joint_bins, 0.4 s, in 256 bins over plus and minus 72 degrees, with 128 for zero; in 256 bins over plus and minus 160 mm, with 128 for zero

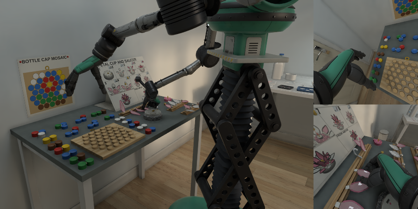R joints -7 18 -11 77 -30 -83 161, 311 -442 17, 40 -36 -84, -65 -76 1, 13, tips 15 27 124, 15 65 126, 7 44 70, -10 40 62, -21 39 57. L joints 70 22 -91 83 36 -66 74, 550 15 246, 0 0 -100, -100 0 0, 96, tips 15 12 123, 21 -106 124, 4 -106 125, -13 -107 122, -28 -104 102. Torso joints 434. Base. Camera 392 851 476, -11 -94 -32, -99 11 1

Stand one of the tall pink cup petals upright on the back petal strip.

126 129 129 133 129 125 126 0 128 128 128 128 128 128 128 128 128 128 128 128 128 128 128 128 128 128 128 128 128 128 255 128 128 128 128 128 128 128 128 128 128 128 128 128 128 128 128 128 128 128
